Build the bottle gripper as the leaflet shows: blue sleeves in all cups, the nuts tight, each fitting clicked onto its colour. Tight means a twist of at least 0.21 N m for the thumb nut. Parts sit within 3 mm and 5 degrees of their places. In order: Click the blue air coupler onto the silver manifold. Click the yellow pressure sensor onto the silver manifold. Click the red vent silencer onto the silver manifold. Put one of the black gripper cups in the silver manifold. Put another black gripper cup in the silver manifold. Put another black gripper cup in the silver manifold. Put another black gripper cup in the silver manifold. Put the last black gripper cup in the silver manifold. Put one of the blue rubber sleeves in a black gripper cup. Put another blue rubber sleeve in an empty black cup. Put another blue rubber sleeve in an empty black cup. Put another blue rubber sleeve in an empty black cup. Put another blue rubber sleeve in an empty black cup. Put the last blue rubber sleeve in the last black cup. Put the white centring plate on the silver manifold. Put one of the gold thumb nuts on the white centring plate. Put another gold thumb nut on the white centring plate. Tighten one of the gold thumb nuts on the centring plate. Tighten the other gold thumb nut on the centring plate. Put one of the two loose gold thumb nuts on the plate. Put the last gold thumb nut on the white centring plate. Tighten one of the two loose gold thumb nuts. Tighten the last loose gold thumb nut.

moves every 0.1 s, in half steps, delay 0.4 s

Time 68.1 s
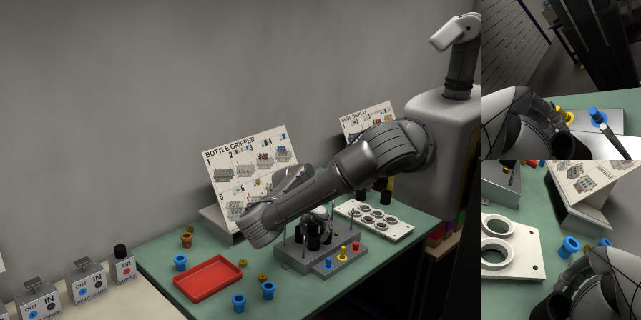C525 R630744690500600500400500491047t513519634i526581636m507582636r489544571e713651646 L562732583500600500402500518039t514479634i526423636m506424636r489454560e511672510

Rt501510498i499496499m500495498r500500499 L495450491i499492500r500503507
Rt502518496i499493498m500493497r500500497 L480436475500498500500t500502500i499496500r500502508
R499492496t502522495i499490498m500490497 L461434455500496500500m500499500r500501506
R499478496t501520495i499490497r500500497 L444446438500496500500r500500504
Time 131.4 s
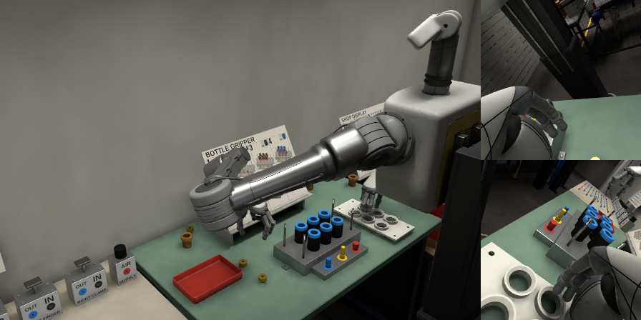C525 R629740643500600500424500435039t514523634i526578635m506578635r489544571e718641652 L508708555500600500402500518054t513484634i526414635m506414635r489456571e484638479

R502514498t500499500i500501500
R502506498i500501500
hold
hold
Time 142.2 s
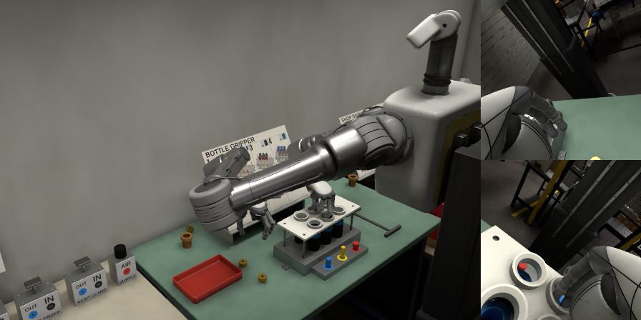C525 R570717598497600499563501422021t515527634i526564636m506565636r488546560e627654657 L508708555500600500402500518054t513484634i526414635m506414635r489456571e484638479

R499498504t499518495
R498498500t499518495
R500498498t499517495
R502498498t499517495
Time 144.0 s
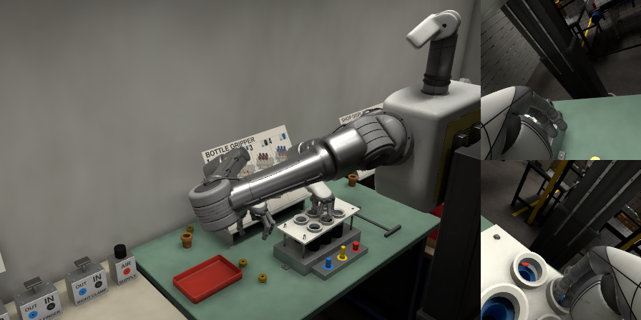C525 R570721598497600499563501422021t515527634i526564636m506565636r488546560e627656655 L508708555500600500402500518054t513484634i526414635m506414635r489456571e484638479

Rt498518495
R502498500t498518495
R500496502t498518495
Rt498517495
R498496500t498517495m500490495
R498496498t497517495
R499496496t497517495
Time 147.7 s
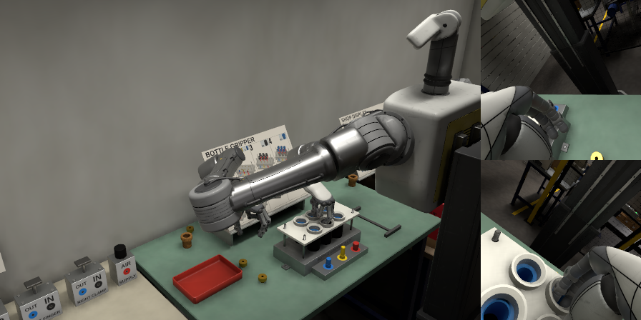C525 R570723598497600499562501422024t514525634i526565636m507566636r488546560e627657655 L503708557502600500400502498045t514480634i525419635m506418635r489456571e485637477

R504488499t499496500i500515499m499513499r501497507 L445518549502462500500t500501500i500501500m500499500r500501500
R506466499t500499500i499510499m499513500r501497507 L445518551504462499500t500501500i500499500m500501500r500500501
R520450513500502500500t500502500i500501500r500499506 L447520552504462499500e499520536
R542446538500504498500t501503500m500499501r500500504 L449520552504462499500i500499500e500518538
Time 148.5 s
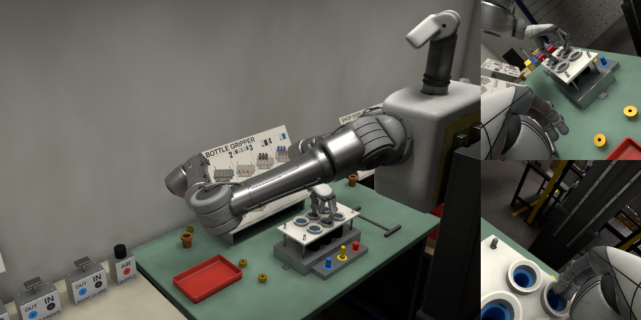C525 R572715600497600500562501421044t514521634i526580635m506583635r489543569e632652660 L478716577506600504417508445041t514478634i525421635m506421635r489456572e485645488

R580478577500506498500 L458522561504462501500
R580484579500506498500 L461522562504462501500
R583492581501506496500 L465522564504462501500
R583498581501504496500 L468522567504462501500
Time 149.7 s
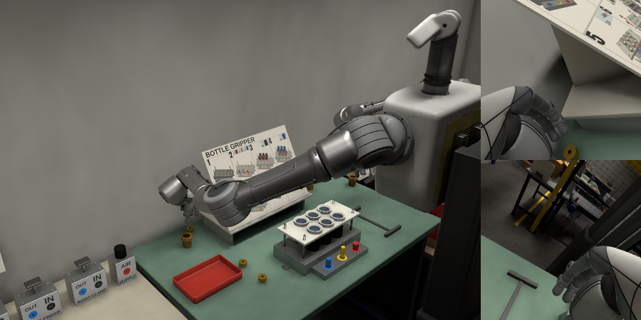C525 R620707648499600499551500414037t514524634i526577635m506577636r489543571e687630670 L452732618501599515488515402041t514478634i525421635m506421635r489456572e491657518

hold
hold
L504498497500500502500
hold
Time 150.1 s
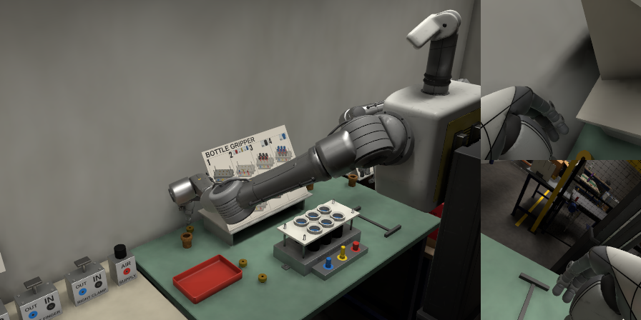C525 R623708652500600500550500414037t514524634i526577635m506577636r489543571e688630670 L449735626497599516512517402041t514478634i525421635m506421635r489456572e494660521

L502510502
L501536510
L502554514
L502558512
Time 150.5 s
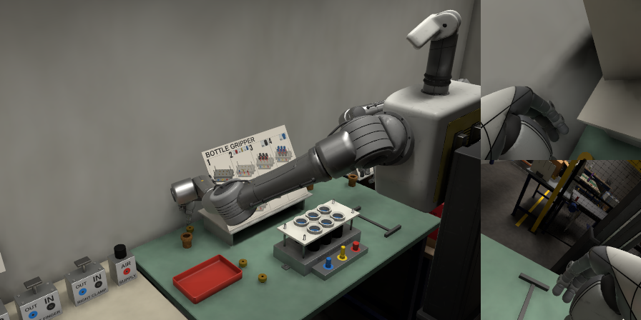C525 R623708651500600500550500414037t514524634i526577635m506577636r489543571e688630670 L449736626496598517512517402041t514478634i525421635m506421635r489456572e494660521

L501548506
L504534499
L504518497
L503504495
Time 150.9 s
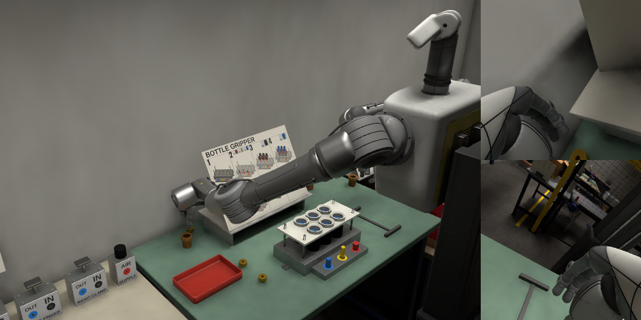C525 R623708651500600500550500414037t514524634i526577635m506577636r489543571e688630670 L449745628496598517512517402041t514478634i525421635m506421635r489456572e499663531

hold
hold
hold
Lt500498500i500503500m500503500
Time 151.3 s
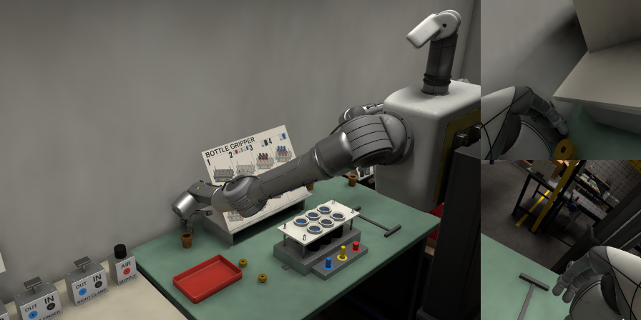C525 R623708651500600500551500414037t514524634i526577635m506577636r489543571e688630670 L449751629496598517512517402041t514478634i525421635m506421635r489456572e503664538

Lt501496500i500505500m500504500
Li500505500m500504500
Li500505500m500504500
Lt501496500i500505500m500504500
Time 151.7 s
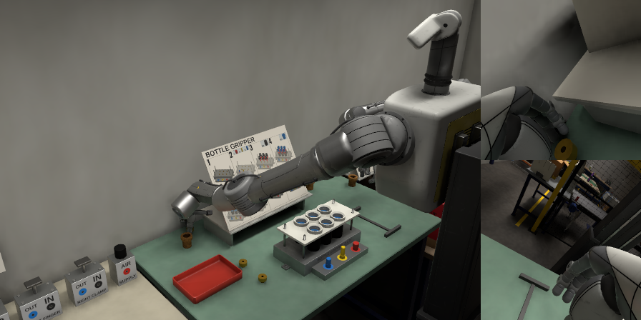C525 R623708651500600500550500414037t514524634i526577635m506577636r489543571e688630670 L449751629495599516512517402040t514478634i525421635m506421635r489456572e503664539

Li500505500m500504500
Li500505500m500504500
Lt501496500i500505500m500504500
Lt501496500i500505500m500504500
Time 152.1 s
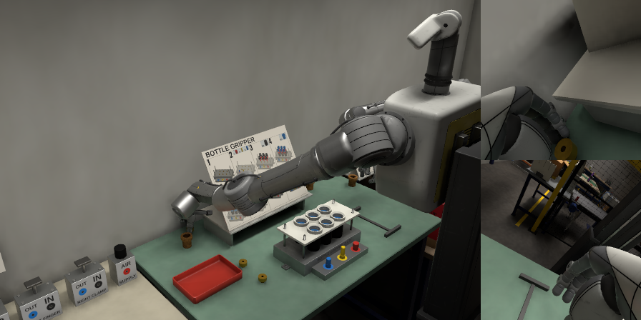C525 R623708651500600500550500414037t514524634i526577635m506577636r489543571e688630670 L449751629495599516512517402033t514476634i525427635m506427635r489456572e503664539

Lt501495500i500500499m500504500
Lt500500501i500499499m500504500
Lm500502500
Lt501493498i499506499m500502499r500500499
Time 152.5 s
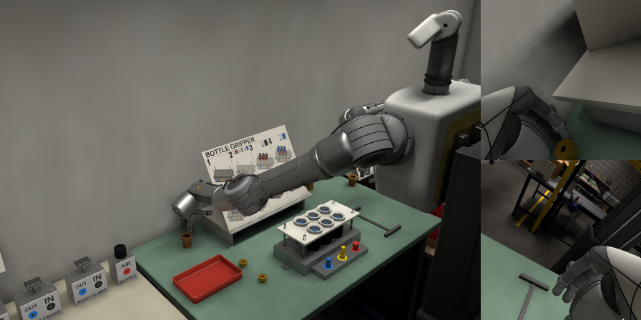C525 R623708651500600500550500414037t514524634i526577635m506577636r489543571e688630670 L449751629495599516512517402026t514474634i526432636m506432635r489456572e503664539

Lt501485497i499509499m500504498r500500497
Lt502480495i499510498m500507497
Lt502481496m500507497r500500497
L503492495t502481495i498510497m500508497r500500497
L503476495t501481495r500500497
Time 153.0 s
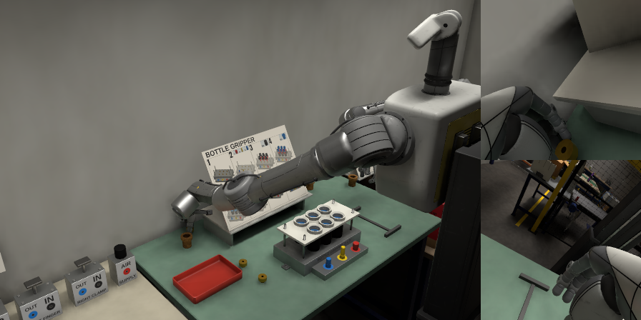C525 R623708651500600500550500414037t514524634i526577635m506577636r489543571e688630670 L449751629495599516512517402024t515474634i526433635m506434635r489456571e503664539

L502454486t501482495r500500497
L504438469t501482495r500499497
L506430447t501482495i498511497r500499497e455478402
L509424428t501482495r500499497e457472387
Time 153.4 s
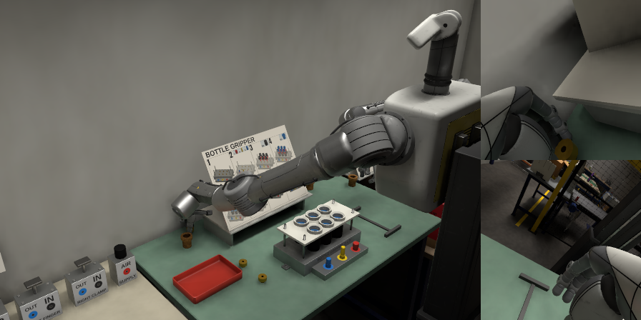C525 R623708652500600500550500414037t514524634i526577635m506577636r489543571e688630670 L449751629496599516512517402022t515472634i526434636m507435635r489456567e502664536

L516424415t501482495r500499497
L525426411t501482495
L538428414502502498500t502482495r500499498
L551432420500508498500t502481495r500499499
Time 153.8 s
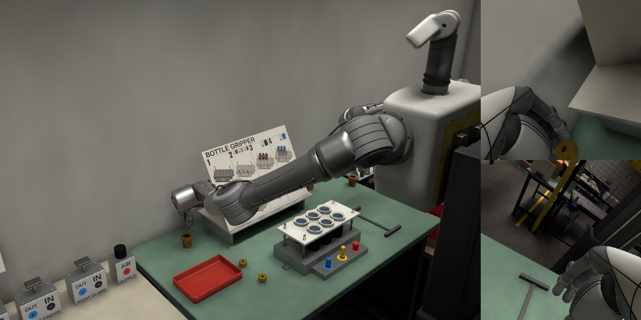C525 R623708651500600500550500414037t514524634i526577635m506577636r489543571e688630670 L449738622495599516512517402022t515472634i526433636m507435635r489455563e492660514

L564436428500514498500t502481495
L576440438500522498500t502482495
L588446451500526498500t502482495
L598452463500528498500t502482495i498511496m499507497
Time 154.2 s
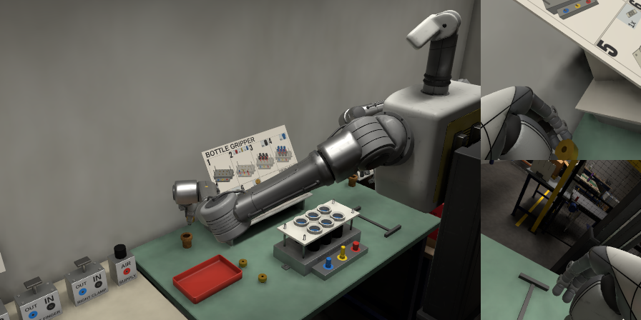C525 R623708651500600500550500414037t514524634i526577635m506577636r489543571e688630670 L455723604495598517511518402022t515472634i526434636m507435635r489454560e489654488

L605458474500528498500t502482495
L609462484500528498500t502482495
L612468491500528498500t502481495
L613474499498526498500t501481495
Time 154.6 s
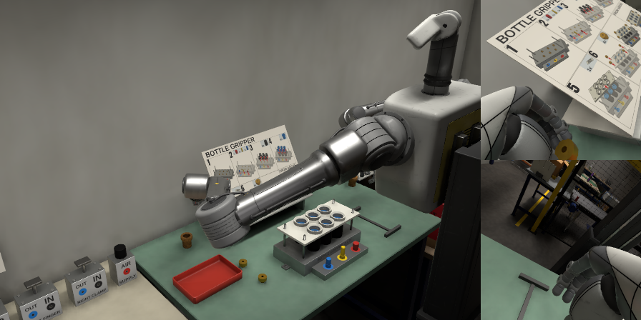C525 R623708651500600500550500414037t514524634i526577635m506577636r489543571e688630670 L472711592497598518496518402022t515472634i526434636m507435635r489454560e488644473

L614476505498526498500t501481495
L615478511500528498500t501481495
L614482515500528498500t501481495
L614488517500528498500t501481495
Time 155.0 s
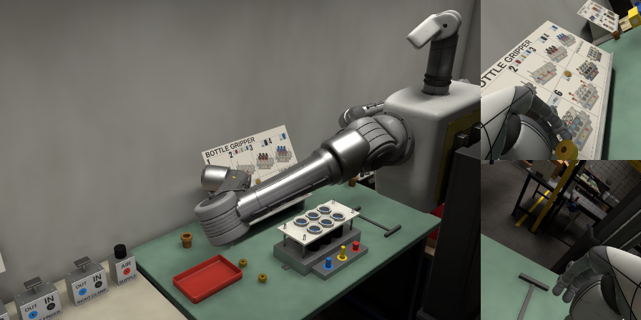C525 R623708651500600500550500414037t514524634i526577635m506577636r489543571e688630670 L495704589500598518476518404022t515473634i526434636m506435635r489454560e488642470

L614490521500526498500t501481495
L612490522500526498500t501481495
L613492524500526498500t501481495
L611496526500526500500t501481495m500506497
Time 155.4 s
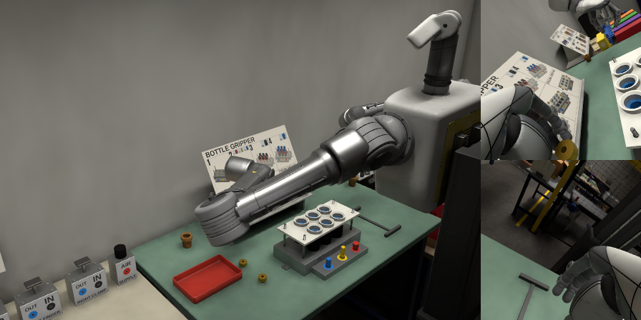C525 R623708651500600500550500414037t514524634i526577635m506577636r489543571e688630670 L519700592504598517458517411022t515473634i526434636m506435635r489454560e488646477

L611498526500520500500t501481495
L611500526t501481495m500506498
L611504526t501481495
L611508524502500498500t501481495
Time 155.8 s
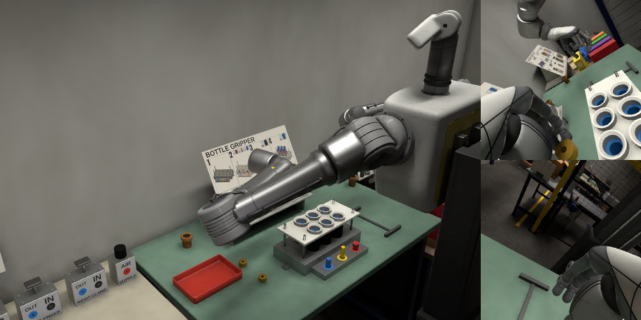C525 R623708651500600500550500414037t514524634i526577635m506577636r489543571e688630670 L543699597508599515442517420022t515473634i526434636m506435635r489454560e490655492

L611510524t501481495
L609514526t501481495
L607522525t501481495
L602530521t501481495
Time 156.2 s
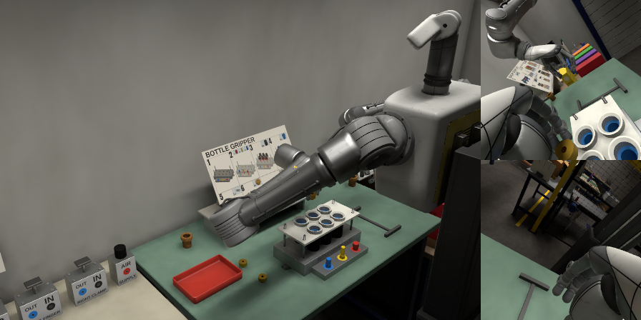C525 R623708651500600500550500414037t514524634i526577635m506577636r489543571e688630670 L567700603509599514437517424022t515473634i526434636m506435635r489454560e500671508

L583536516t501481495
L556542510t501482495
L531534502t501482495
L510516497t501482495
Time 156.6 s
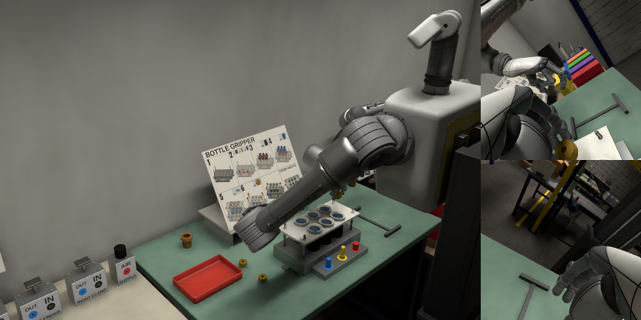C525 R623708652500600500550500414037t514524634i526577635m506577636r489543571e688630670 L590704609509599515437517424022t515473634i526434636m506435635r489454560e516685521

Lt501481495i498511496
L498500498t500482495
Lt500482495
R500498500 Lt500482495
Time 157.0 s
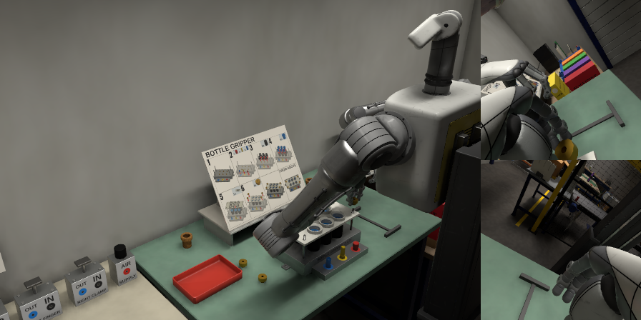C525 R623708652500600500550500414037t514524634i526577635m506577636r489543571e688630670 L601712612509598515437517424022t515473634i526434636m506435635r489454560e524690523

R496498503 L496498503t500481495 B497500500
R491498507 L491498507t500481496m500505498 B494501500
R489496510 L489498510t500481495 B491501500
R488496512 L488496512t500481495 B489501500
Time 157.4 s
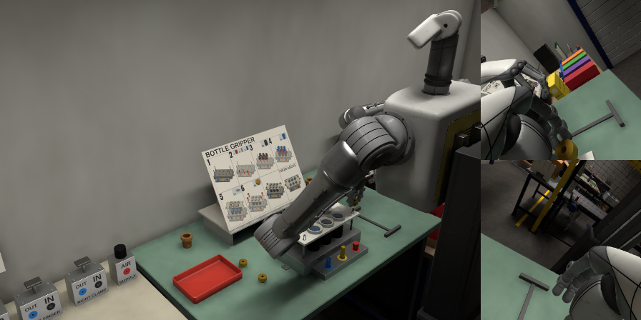C525 R623708652500600500550500414037t514524634i526577635m506577636r489543571e688630670 L601712612509598515437517424022t515473634i526434635m506435635r489454560e524690523

R486498516 L486496516t500481495 B487501500
R485498520 L485498520t500481495 B486501500
R483498521 L483498521t500481495 B485501500
R483498519e477498506 L483498521t500481495 B486501500
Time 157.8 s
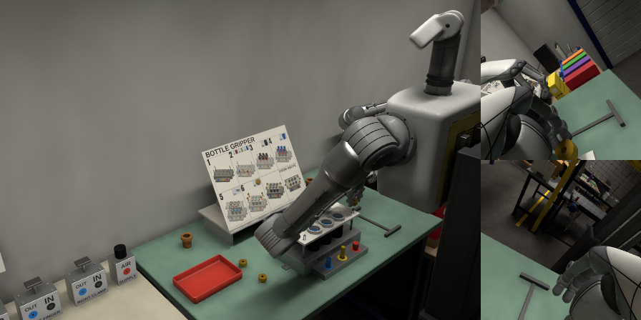C525 R623708652500600500550500414037t514524634i526577635m506577636r489543571e688630668 L601712612509598515437517424022t515473634i526434635m506435635r489454560e525688521

R486498516 L484498516t500481495 B488501500
R488498514 L488498512t500481495 B490501500
R491498509 L491498509t500481495 B493501500
R494498503 Lt500481495 B496500500
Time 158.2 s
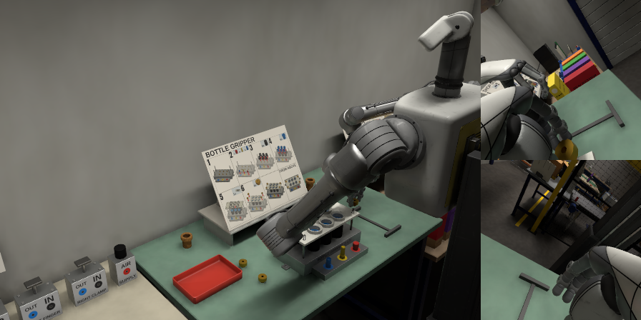C525 R623708652500600499550500414037t514524634i526577635m506577636r489543571e687631663 L601712612509598515437517424022t515473634i526434635m506435635r489454560e526686519

L498498500t500481495
Lt500481495
Lt500481495
Lt500481495
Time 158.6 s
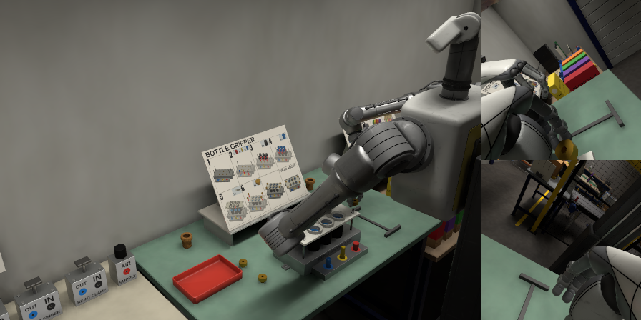C525 R623708651500600500550500414037t514524634i526577635m506577636r489543571e687631661 L601712612509598515437517424022t515473634i526434635m506435635r489454560e527685518

Lt500481495
Lt500481495
Lt500481495
Lt500481495
